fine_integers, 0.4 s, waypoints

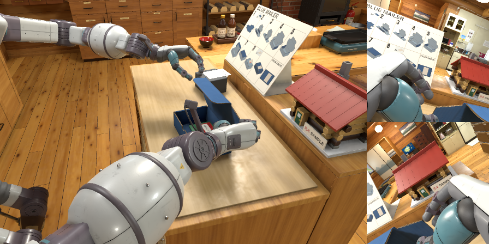R 834 -207 952, 33 86 -40, 93 -36 -1, 30, tips 22 33 153, 29 83 154, 6 83 154. L 822 136 965, 37 -76 -54, -93 -28 -25, 30, tips 21 -33 153, 30 -83 154, 6 -83 154. Base. Camera 538 -760 1388, 21 79 -57, 96 -26 -1
83414,-20748,95229,-18203,-12484,-11869,3013,2154,3260,15321,2944,8290,15438,609,8337,15399,82185,13574,96467,18748,-15949,12399,2967,2100,-3275,15299,3005,-8266,15427,601,-8298,15430,0,0,0

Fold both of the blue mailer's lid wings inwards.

85154,-20809,95742,-18170,-12143,-12260,3022,2176,3224,15285,2947,8284,15440,514,8247,15491,85731,14519,96003,17683,-13429,11872,2927,2109,-3253,15302,3003,-8269,15425,603,-8301,15426,6,19,-1
